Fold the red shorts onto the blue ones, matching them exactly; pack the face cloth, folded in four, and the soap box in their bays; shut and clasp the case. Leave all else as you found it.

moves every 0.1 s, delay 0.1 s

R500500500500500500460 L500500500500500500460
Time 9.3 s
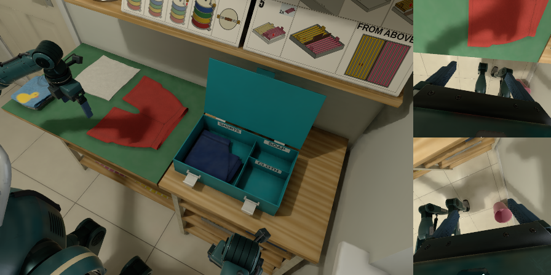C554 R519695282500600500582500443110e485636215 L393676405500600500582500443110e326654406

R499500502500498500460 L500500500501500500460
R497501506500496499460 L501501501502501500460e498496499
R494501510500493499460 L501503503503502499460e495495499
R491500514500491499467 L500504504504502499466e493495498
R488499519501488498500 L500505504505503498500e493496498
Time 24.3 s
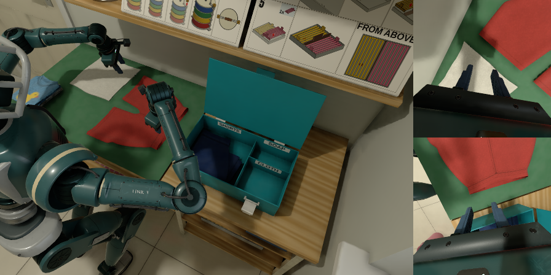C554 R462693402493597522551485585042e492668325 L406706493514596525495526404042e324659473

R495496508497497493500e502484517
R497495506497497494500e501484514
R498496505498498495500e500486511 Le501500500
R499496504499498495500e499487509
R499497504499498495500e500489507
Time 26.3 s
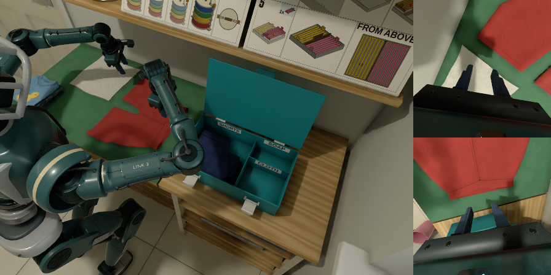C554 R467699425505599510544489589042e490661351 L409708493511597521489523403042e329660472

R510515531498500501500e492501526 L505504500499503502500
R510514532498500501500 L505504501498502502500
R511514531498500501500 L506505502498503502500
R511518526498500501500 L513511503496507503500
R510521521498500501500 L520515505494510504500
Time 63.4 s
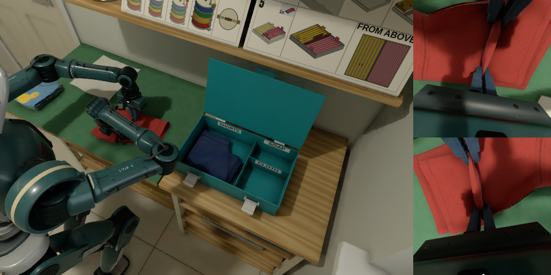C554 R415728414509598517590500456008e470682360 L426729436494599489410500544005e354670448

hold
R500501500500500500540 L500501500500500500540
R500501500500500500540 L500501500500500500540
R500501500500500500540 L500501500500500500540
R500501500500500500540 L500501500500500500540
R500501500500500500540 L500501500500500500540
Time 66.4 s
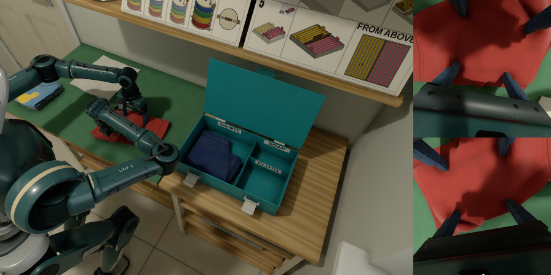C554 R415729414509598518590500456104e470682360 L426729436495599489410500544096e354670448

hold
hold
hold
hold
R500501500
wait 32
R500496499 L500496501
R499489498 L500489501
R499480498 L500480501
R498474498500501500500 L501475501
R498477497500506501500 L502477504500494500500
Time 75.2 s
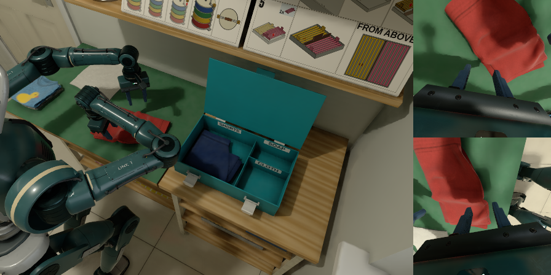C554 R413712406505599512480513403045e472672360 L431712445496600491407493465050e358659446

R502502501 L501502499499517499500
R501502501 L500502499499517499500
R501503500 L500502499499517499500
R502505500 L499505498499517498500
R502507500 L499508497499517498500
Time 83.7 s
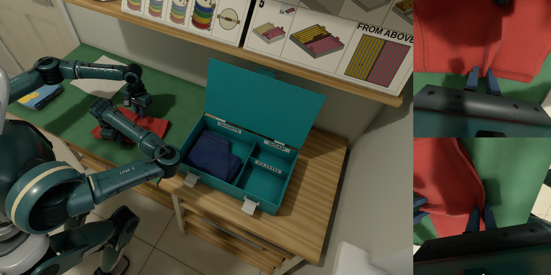C554 R416729411505599512479513403009e472682357 L431729441495599490410501545018e359670445

R500504500
L498505501
R501504500 L498505501500500501497
L498504501500500502508
R501504501
L498505501
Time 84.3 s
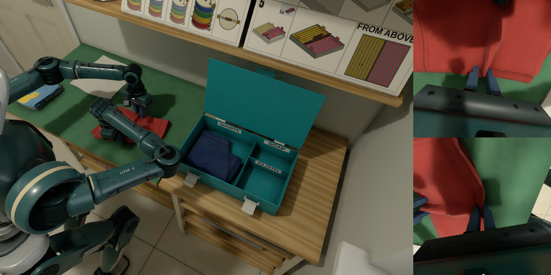C554 R416729411505599512479512403009e472682357 L431729441495599490410500545017e359670445

hold
R501504501
hold
R501503502
L498504501
R501504502
R501503502 L498505501
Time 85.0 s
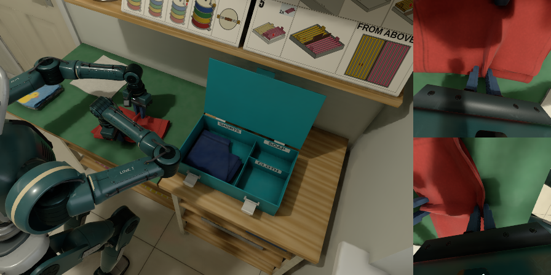C554 R416729411505599511479512403008e471682358 L431729441495599490411500545017e359670445

hold
R501504502
R501503502500500500497
R501503503
hold
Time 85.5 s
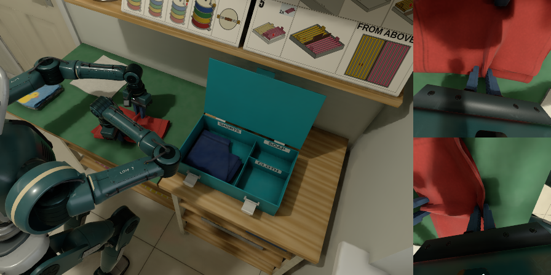C554 R417729412505599511479512403005e471682358 L431729441495599490411500545017e359670445

R501503502
L498504501
R502504503500500499508
L498505501500500501508
R502503503
hold
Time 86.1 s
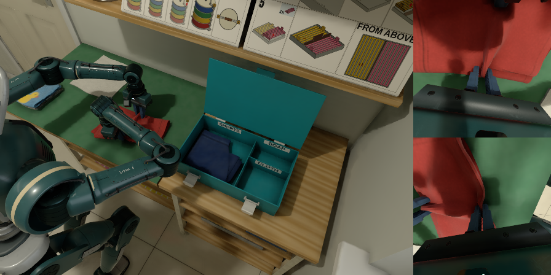C554 R417729412505599511480512403005e471682358 L431729441495599490411500545016e359670445

hold
R501503503
hold
R502503503
hold
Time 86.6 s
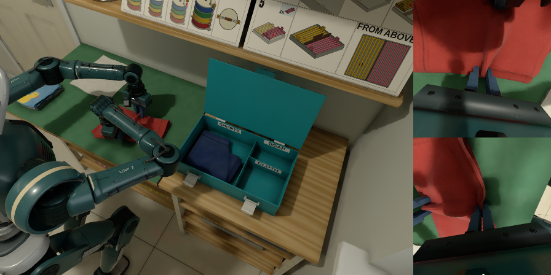C554 R417729413505599511480512403005e471681359 L431729441495599490411500545016e359670445

L498504501
hold
L498505501
hold
hold
hold
hold
R501503502500501500490 L498505501500499501490
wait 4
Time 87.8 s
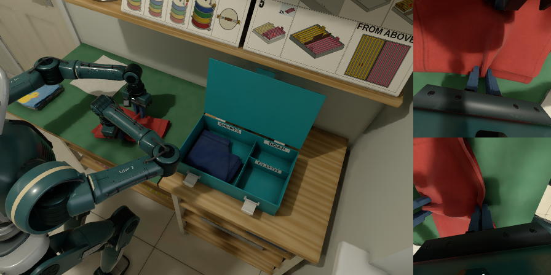C554 R417729413505599511479512403004e471682359 L431729441495599490410501544016e358670445

hold
L498505501500500502495
hold
hold
hold
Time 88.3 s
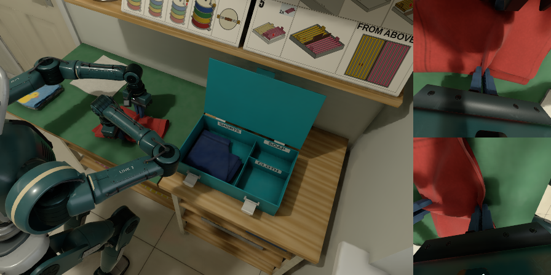C554 R417729413505599511479512403004e471682359 L431729441495599490410500544006e359670445

R501501501 L498504501500500501490
R501499501 L499503501
R501497501 L498501502
R501494501 L498498502
R501492501 L498495502
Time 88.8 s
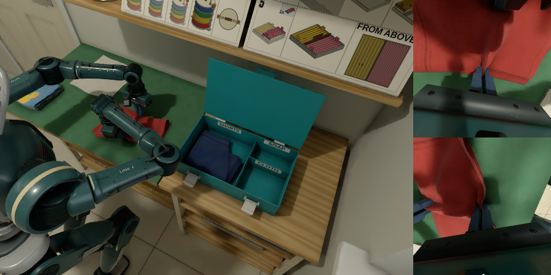C554 R417728413505599511479512403004e471681359 L431728441494599489410500544005e359670445

R500490500 L499494501
R500488500 L500493500
R500488500 L500492499
R500489500 L500492500
R500489500 L500492501
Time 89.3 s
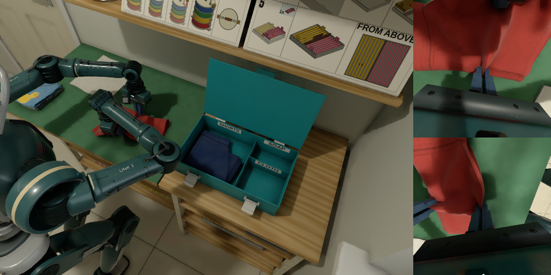C554 R417722413505599511479512403004e471678359 L430725441494599490410499544005e358668446

R500490500 L500493500
R500491500 L500494499
R500494500 L500496500
R500495500 L500497500
hold
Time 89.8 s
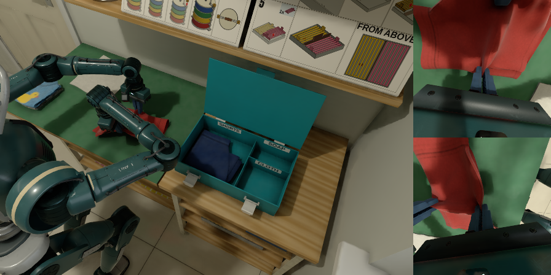C554 R417718413505599511479512403004e471676360 L430722441494599490410499544005e358667446

hold
L500500500
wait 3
R500497499 L499496499
R500493499 L499492499
R500489498 L499488498
R499486497 L500485497
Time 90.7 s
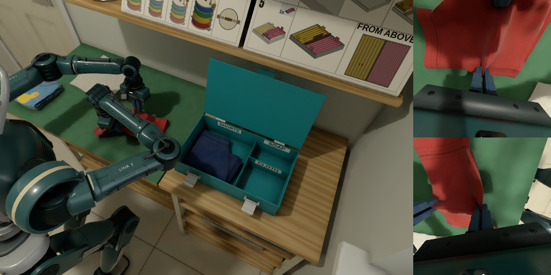C554 R417715413505599511479512403004e471675360 L430719441494599490410499544005e358665446

R499482496e501486501 L499481496e499487501
R498478496e502478501 L499479495
R498477495e502475501 L498478496
R498478495499499500500e502478500 L498478495500499500500
R499478493499497500500e503478498 L497478495500497500500
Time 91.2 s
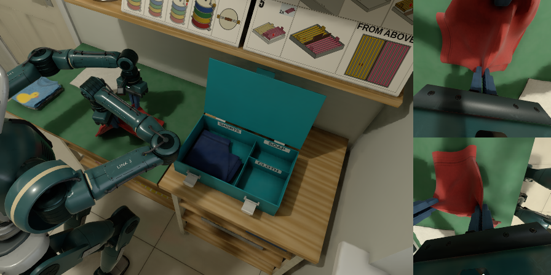C554 R416705411506599511479512403004e472665361 L429709439494599490410499544005e358659446

R500478492500494500500e504475494 L496478495500495500500e499491501
R501481491500494500500e504480492 L495481494500494500500e496492502
R501480491500494500500e503479492 L495478494500494500500
R500478491500493500500e503477491 L495478494500494500500
R501479491500492500500e503481491 L495480494500493500500
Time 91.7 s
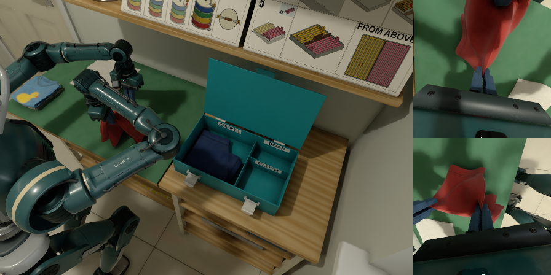C554 R417694406505599511489512401004e474653357 L427697436495599489406499535005e355653447

R504484492500490500500 L494485495500490500500
R507488493500488499500 L494488495500487499500
R508490494501487499500 L494491495501486499500
R509491494501486499500 L494491495501486500500
R509491494501486499500 L494491495501486500500
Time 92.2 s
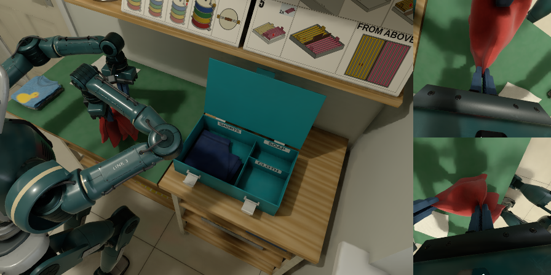C554 R419686403503599513509513401004e477650351 L424690433499599490401500515005e352650449

R508492494500486499500 L494490495501487499500
R508493494501486499500 L493491496501487499500
R508494495501486499500 L493493496501486499500
R508496497501487499500 L495496495501486499500
R509497499501487499500 L496497496501486499500
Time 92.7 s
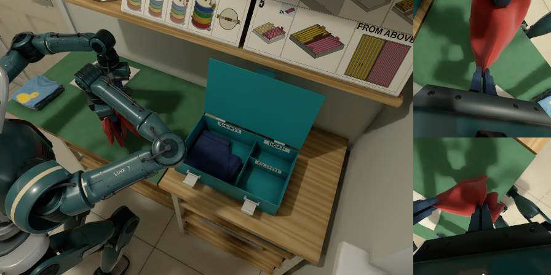C554 R424683400501599515534514407004e479651346 L421686430502600492401502490005e348648451

R509498500501486498500 L496498496501486499500
R509498500501486498500 L496499495501486498500
R509499499501486498500 L495499495501487498500
R509499499501487498500 L495498496501487498500e492494502
R509499500501487498500 L496498495501486498500
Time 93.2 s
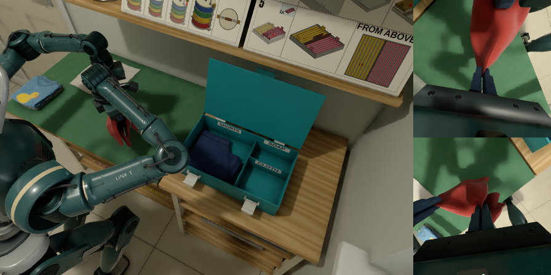C554 R429682400500598517557514419004e481653342 L418685428507600495406505466005e344646452

R509499500501486498500 L496499495501486499500
R509499500501486498500 L496499495501486499500
R509499501501486498500 L496498495501486498500
R509499502501486498500 L497499494501487498500
R509500503501487498500 L499500493501487498500
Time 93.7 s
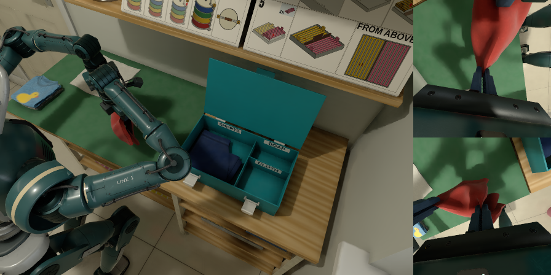C554 R433681400498598519576514436004e482655338 L416685425511599500418509443005e342644452

R509500503501487498500 L500501492500486497500
R509499503501486497500 L499500492500486497500
R509499503501486497500 L499499493501486497500
R509500503501487497500 L500500493501487498500
R509500503501487498500e501499495 L500501492501487498500
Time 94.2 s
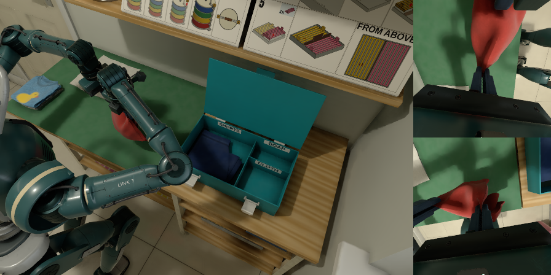C554 R438681401498598520590511457004e483657336 L416685421515599504435513425005e342643452

R509500503501487498500 L499500492501487498500
R508499503501488497500 L499500493500488498500
R506500503500490498500 L500500495500490498500e500494498
R504500502500492498500 L500500497500492498500
R503500501500494499500 L499499497501494499500
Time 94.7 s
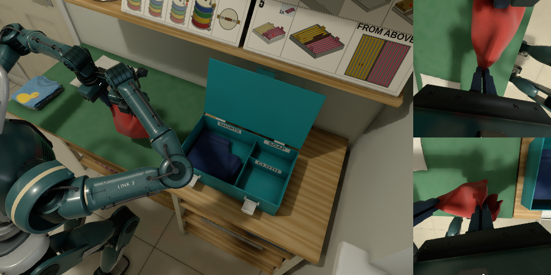C554 R442681403497598521597508477004e483657335 L416685418518598509453516413005e342640451

hold
R501500500500499500500 L500500499500499500500
hold
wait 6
R500499500 L500499501
R500495500e500495500 L500495501e500495500
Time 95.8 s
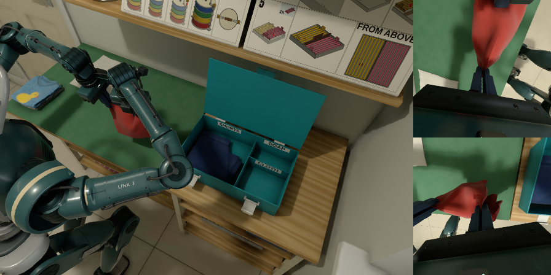C554 R443681403497598521598507480004e484657335 L416685417518598509456516412005e342640451

R500488500e500487500 L500488500e500488500
R500480500e500481500 L500480500e500481500
R500475500e500477501 L500475500e500477499
R500475500e500478501 L500475500e500477499
R500478500e500480501 L500478500e500479500
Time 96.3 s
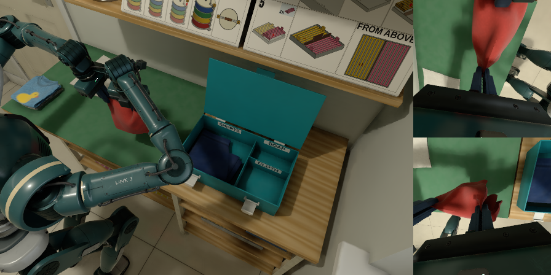C554 R443672403497598521598507480004e483648335 L416676417518598509456516412005e342630451

R499479500e500479500 L500478500e500479500
R499481500e500480500 L500481500e500480500
R500481500e500481500 L500482500e500481500
R500482500e500482499 L500482500e500481500
R500486500e501483498 L500485500e500483501
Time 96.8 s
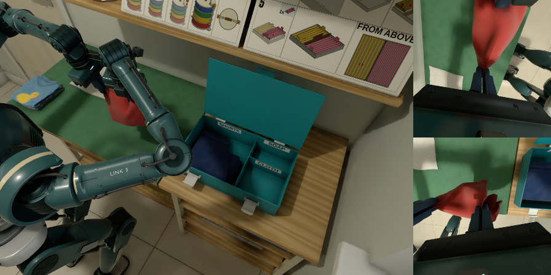C554 R443661403497598521598507480004e483637335 L416665417518598509456516412005e342620451

R500493500e501490498 Le500490501
hold
hold
hold
hold
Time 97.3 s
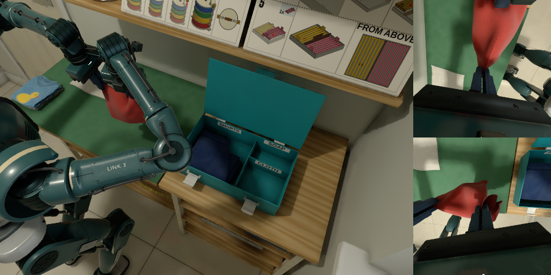C554 R443659403497598521598507480004e484635335 L416663417518598509456516412005e342618451

hold
hold
B501498500
B501494500
B501490500
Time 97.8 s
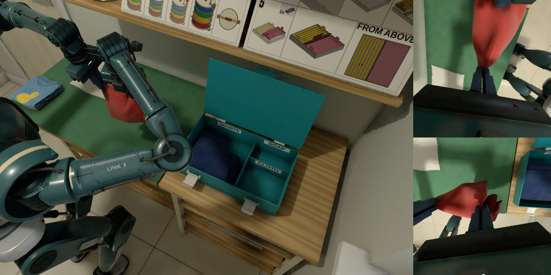C554 R443658403497598521598507480004e484635335 L416662417518598509456517412005e343617450

B502486500
B503482500
B503478500
B503475500
B504472500
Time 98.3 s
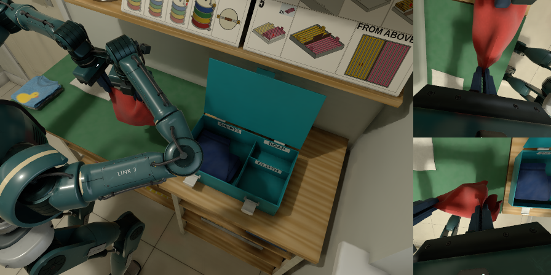C554 R450659400497598521598507480004e491635331 L423662414518598509456516412005e350618447

B504469500
B504466500
B505464500
B505463500
B505462500
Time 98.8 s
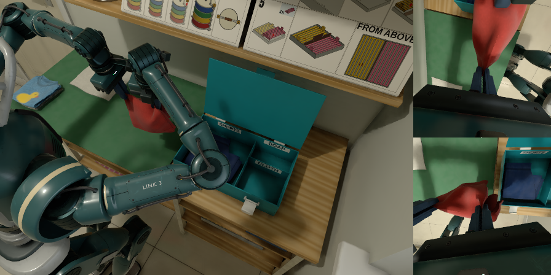C554 R465658392497598521598507480004e506635323 L438662405518598510456517412005e365618439

B505461500
B505461501
B505461501
B505461500
B505462500
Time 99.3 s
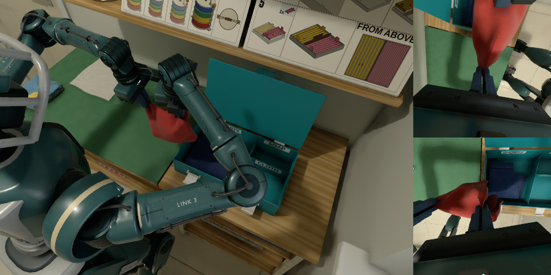C554 R484659382497598521598507481004e524635314 L457662396518598510456516412005e383617430

B505464500
B505467500
B505469500
B504471500
B503474500
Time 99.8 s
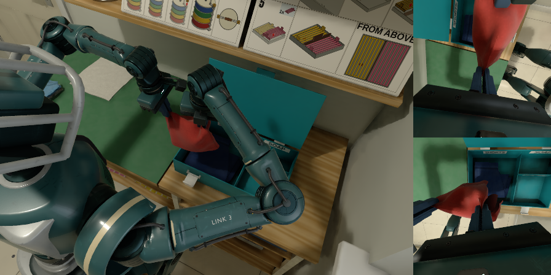C554 R501658374497598521598507480004e541635306 L474662388518598510456516412005e400617421

B503478500
B502482500
B502485500
B501489500
B501494500
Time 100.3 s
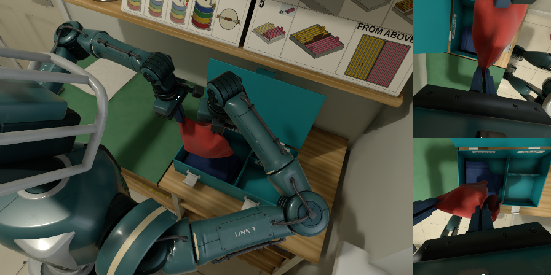C554 R511658368497598521598507480004e552635300 L484662382518598510456517412005e411617416

hold
hold
hold
hold
hold
